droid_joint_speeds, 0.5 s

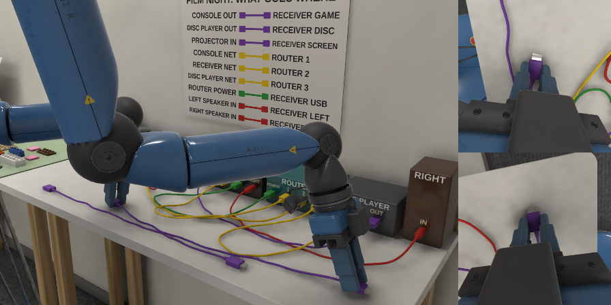R joints 33 5 87 -17 -81 57, 405 -506 23, 0 -34 -94, -100 -1 0, 19. L joints -37 2 90 -18 -100 112, 390 65 21, 8 33 -94, 97 -23 0, 19. Torso joints 682. Base. Camera -218 -733 426, 76 58 -29, 61 -79 0

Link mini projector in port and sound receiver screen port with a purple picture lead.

[-0.30, 0.20, 0.08, 0.00, -0.27, -0.06, 1.00, 0.12, 0.12, 0.11, -0.04, -0.11, -0.38, 1.00, 0.000, 0.000, 0.000, 0.000]
